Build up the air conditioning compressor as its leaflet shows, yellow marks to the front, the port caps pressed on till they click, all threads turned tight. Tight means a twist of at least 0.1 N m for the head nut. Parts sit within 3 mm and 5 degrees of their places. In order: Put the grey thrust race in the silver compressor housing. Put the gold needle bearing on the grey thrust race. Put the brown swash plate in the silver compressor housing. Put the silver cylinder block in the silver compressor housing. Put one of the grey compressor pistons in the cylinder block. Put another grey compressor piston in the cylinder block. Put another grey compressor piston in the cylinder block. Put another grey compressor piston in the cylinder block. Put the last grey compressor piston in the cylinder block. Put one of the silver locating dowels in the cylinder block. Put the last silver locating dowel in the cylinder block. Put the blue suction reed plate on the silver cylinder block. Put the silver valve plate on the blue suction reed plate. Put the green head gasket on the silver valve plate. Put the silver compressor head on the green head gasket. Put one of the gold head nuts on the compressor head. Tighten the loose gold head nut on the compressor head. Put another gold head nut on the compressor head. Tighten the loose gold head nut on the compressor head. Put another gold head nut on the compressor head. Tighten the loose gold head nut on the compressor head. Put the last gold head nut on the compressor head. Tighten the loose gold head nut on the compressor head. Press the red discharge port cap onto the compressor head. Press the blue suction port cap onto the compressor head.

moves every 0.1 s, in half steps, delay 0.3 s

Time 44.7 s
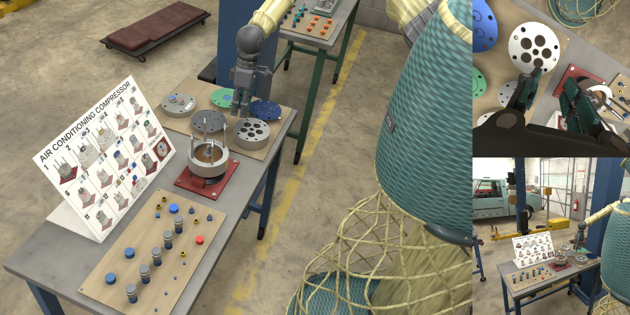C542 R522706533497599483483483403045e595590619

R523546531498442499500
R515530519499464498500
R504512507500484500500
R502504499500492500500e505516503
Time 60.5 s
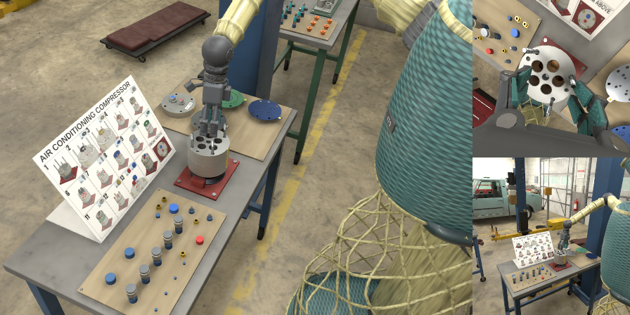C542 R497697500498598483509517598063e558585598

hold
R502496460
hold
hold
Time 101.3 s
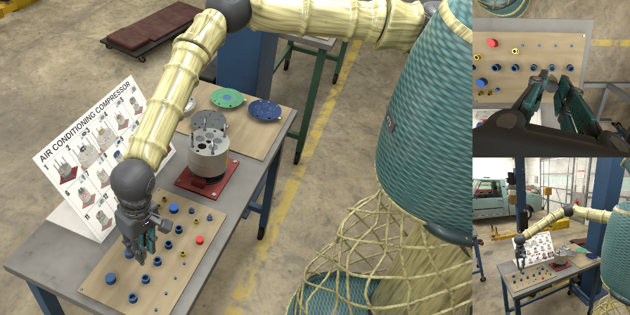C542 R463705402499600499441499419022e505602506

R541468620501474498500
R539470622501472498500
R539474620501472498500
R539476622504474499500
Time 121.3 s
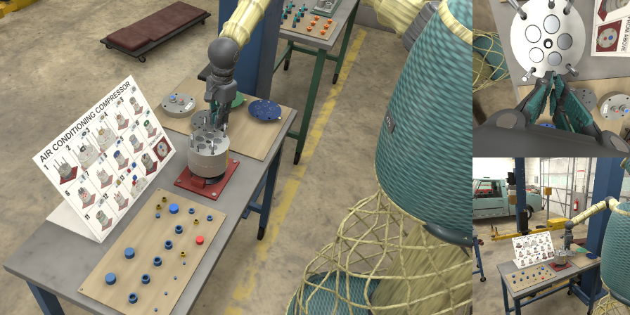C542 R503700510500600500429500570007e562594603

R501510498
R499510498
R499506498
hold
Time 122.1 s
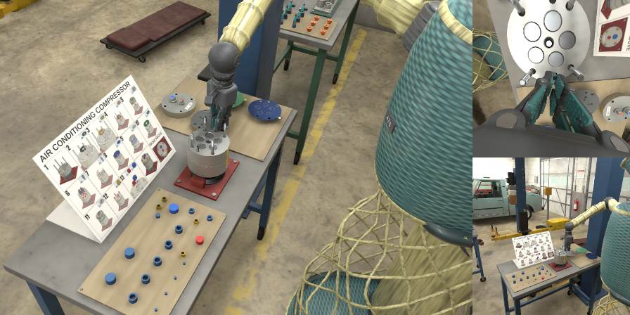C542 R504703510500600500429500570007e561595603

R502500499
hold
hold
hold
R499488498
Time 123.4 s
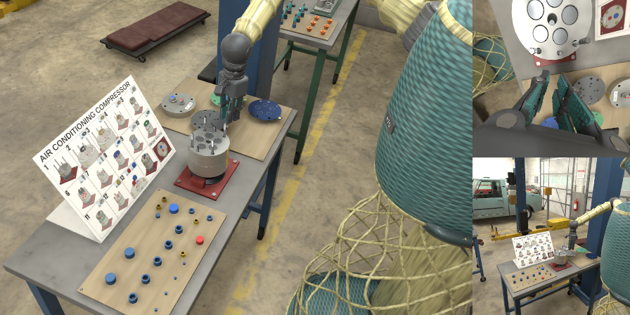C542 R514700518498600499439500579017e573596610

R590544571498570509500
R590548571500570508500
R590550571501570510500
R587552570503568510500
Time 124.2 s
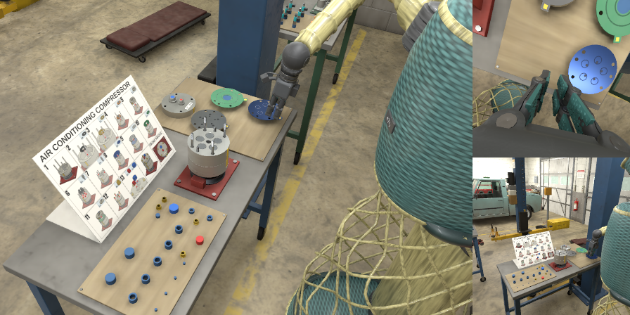C542 R553719550483598506537501593017e638618627

R521518517502518501500
R510508508502510499500
R502502501
hold
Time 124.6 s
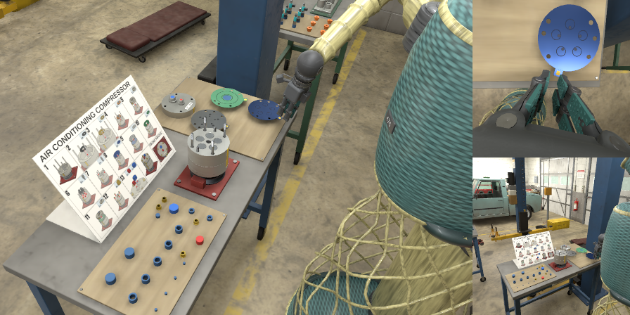C542 R564726559483598514564501576017e654621625

hold
R499500498500500500513
hold
hold
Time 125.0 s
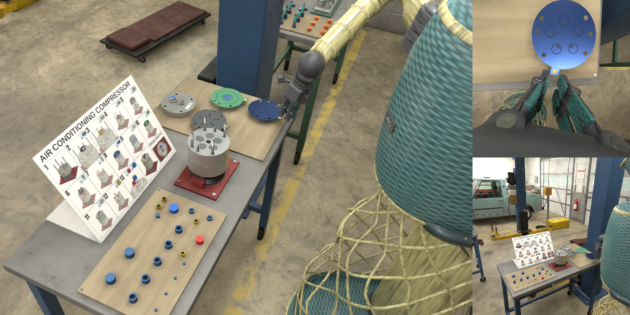C542 R565727559483597515567500575017e655621625

hold
R500500500
R501508502500498500500
R499518502
R495530505500498500500
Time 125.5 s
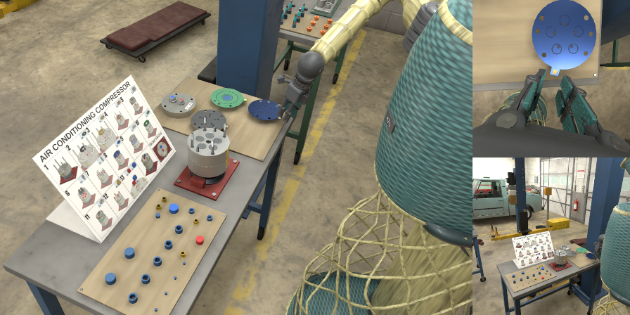C542 R565727559483597515567500575030e655621625

R494536510
R494530508
R497518503
R498508501
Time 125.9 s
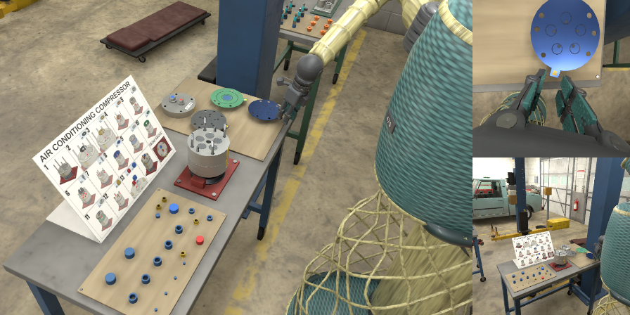C542 R564731560483597515566500575030e652621625

hold
hold
R499498498500500500470
hold
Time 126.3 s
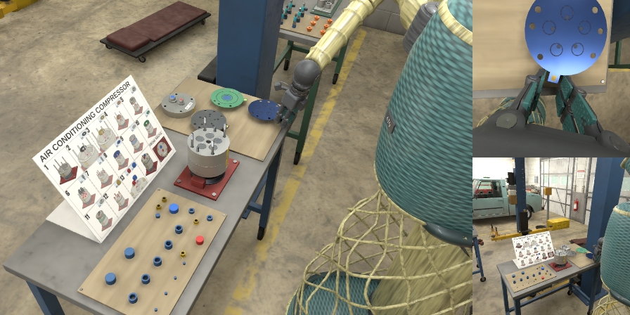C542 R563736562483597515566500575030e648620626

hold
hold
hold
hold
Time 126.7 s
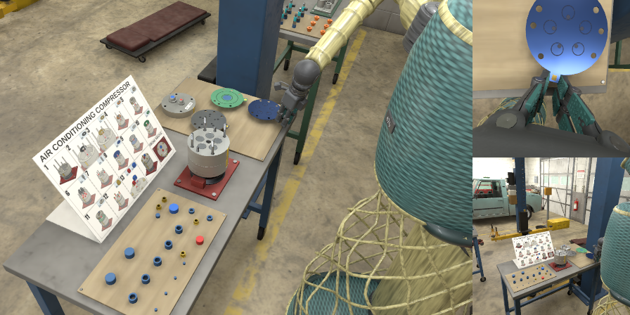C542 R563736561483598514566500576017e648620626

R502488499
R499476498
R492458492
R479440483
R462428467
R444422453502500501500
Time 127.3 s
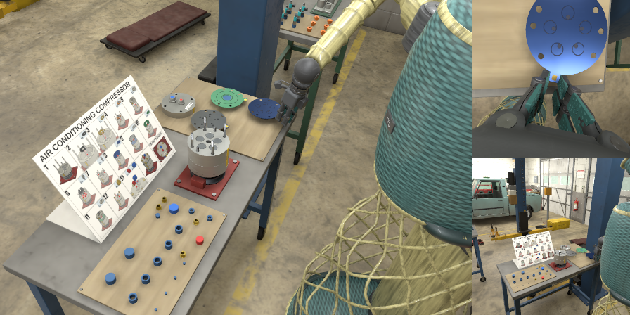C542 R563733561484598514566500576017e651621625

R433424444
R428428434
R427432431501498502500
R428436426
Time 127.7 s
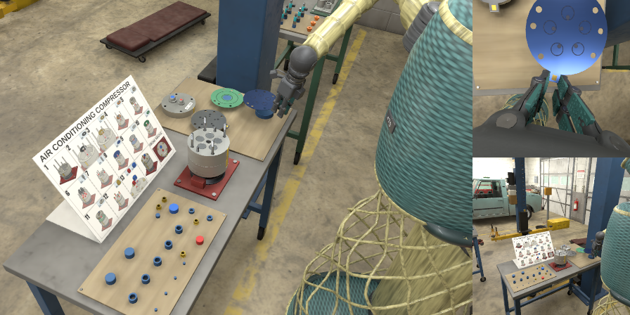C542 R554717553483597515566500575017e638618627

R429440422
R430444419
R431448415
R435452412501498502500e370452448
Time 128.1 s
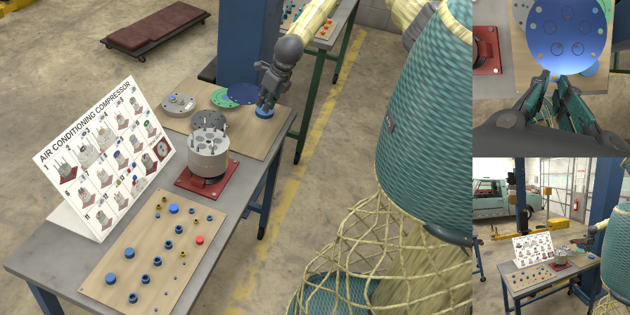C542 R540704540483597515565500576017e615610625

R439458405e372458440
R444466399501500504500
R450476393
R462486390
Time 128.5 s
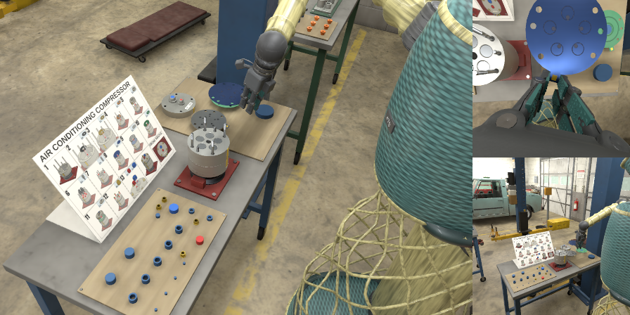C542 R523692520483597515565500576017e577596612

R476498395501498502500e393488413
R491510405e410502421
R500516423
R508518444
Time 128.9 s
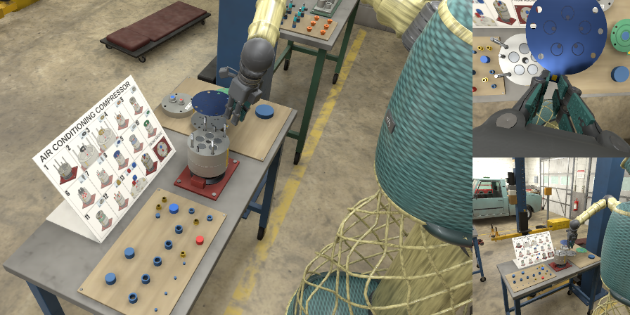C542 R513687496481597516565499576017e550589593

R509514464
R509510479
R504502491
hold
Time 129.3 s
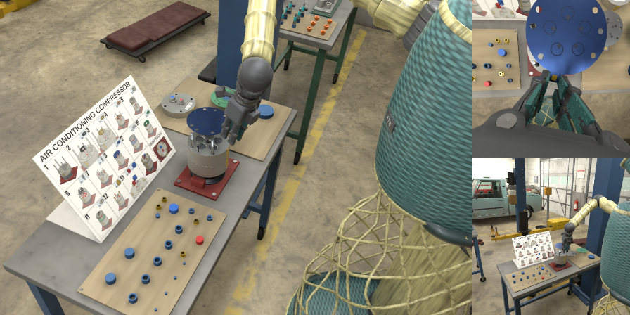C542 R513691482481597516564500576017e540590583

hold
R502500499
hold
R499500498499500502500
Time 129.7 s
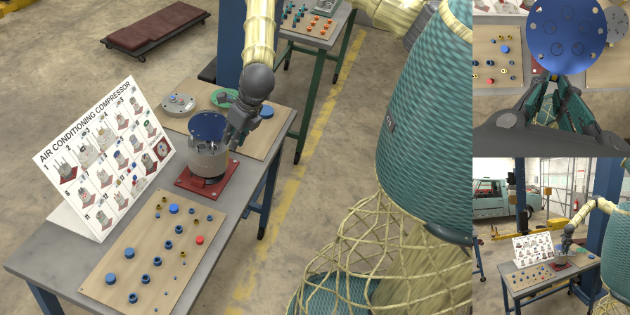C542 R514692479481597516564500577017e537591580

R498502499496500501500
R498508501
R500514500498500501500
R499524498
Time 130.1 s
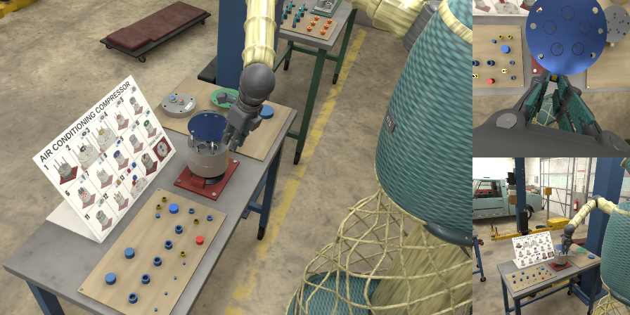C542 R514692479480597515564501577017e537591581

R500532500
R502540499
R500542500
R502536499
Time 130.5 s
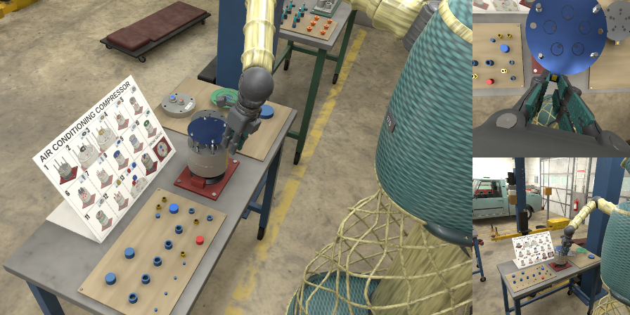C542 R514697479481597514565502576017e537593581

R501522498
R501508498
hold
hold
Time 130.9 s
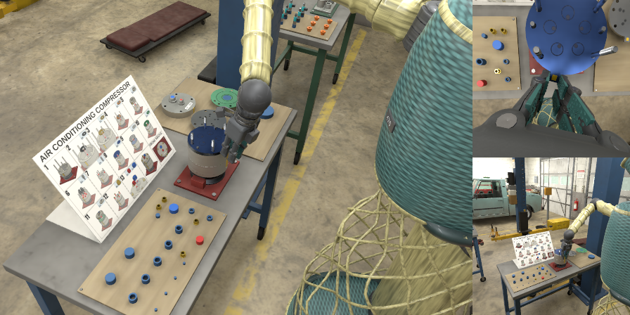C542 R514705479481597513564502576017e536598580

R500500500500498500510
R500500500500498500509
hold
hold
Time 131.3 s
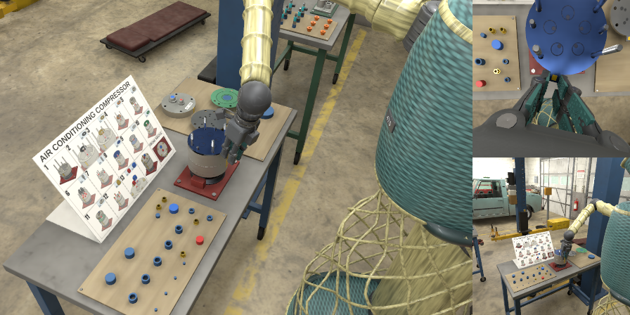C542 R514706479481597513564502576018e535599580

hold
hold
R502486499500500500512e506500507
R501468502
R503446518497502503500
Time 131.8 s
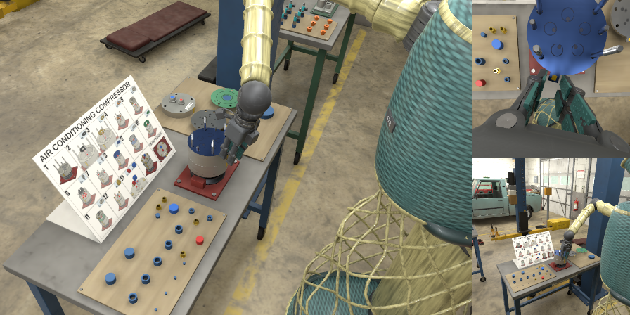C542 R513706479481597513564502577026e535599580

R508432537493502504500
R511442557488502508500e585464576
R513458571482504511500
R513468577480504512500
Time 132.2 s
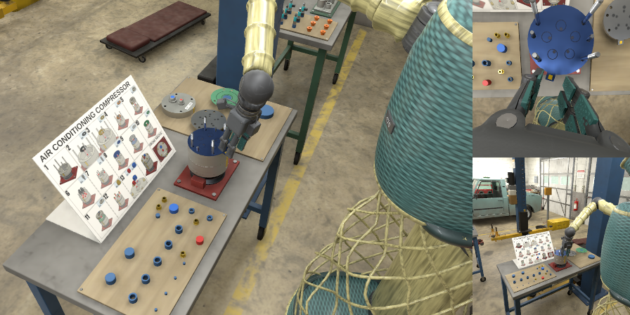C542 R514697482479597511564505576038e539596583

R512480582479504514500e641498592
R510488584478506516500e651490583
R511492578478506516500e653504575
R511498572479504514500e647524562
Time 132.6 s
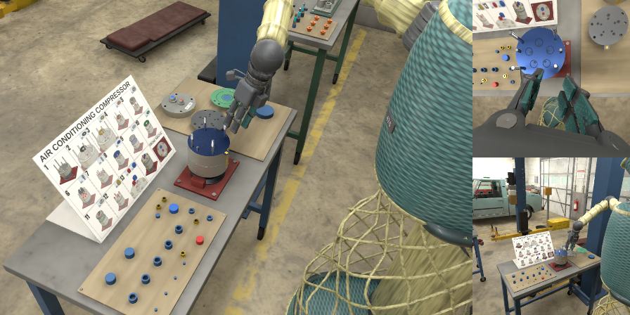C542 R517689498472596499565520573038e563593603

R508504568481504513500e640538549
R506508567481504515500e644556542
R506510559483504515500e630570527
R505512550487504512500e617580518
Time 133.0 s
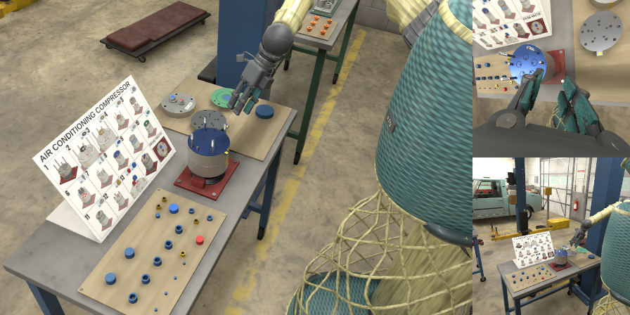C542 R519688514460590484564540565038e596594620

R502512547489504511500e614594508
R502514547489504511500e615614498
R502516547487504512500
R502522553483504515500
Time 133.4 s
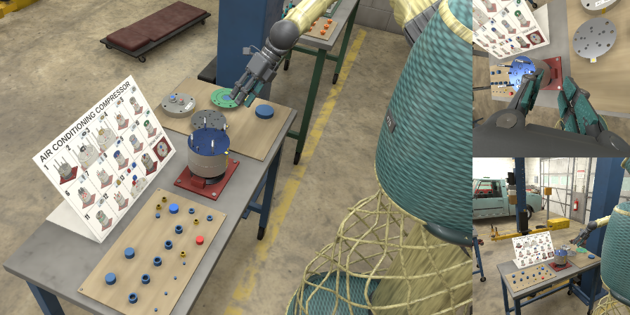C542 R520690527451583474561554558038e625609626

R502530560483504515500
R502534560484504517500
R497546567481506522500
R494560576476508525500
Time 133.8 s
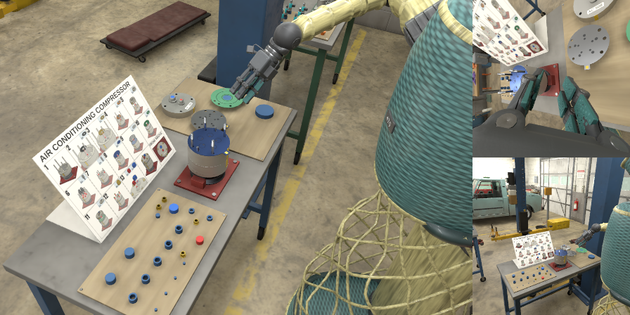C542 R520695538442574466557566549038e650634624

R492564571476506525500e550526478
R490562556481506522500e532538479
R490560546484508519500e533578462
R488558539484508519500e540618440
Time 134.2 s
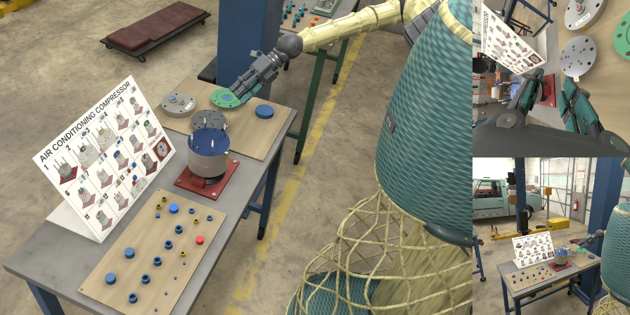C542 R519706553430557457546582535038e669646617

R488560530485506521500e534638420
R487560522486504518500e523630417
R489546513491502513500e512594437
R491526505496502507500e503550466
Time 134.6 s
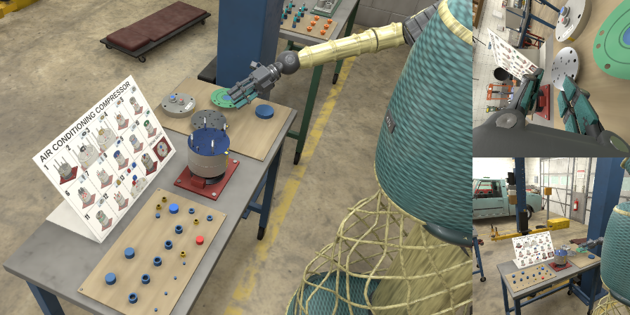C542 R517719563421540454534592521038e677663609

R496510499499502504500e501518487
R502502499e501502498
hold
hold
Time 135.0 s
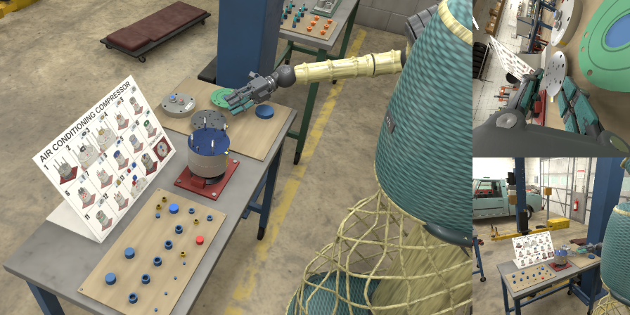C542 R514727566417529453525596514038e680684595

R494506493
R489516489
R481524484500498500500
R474526482
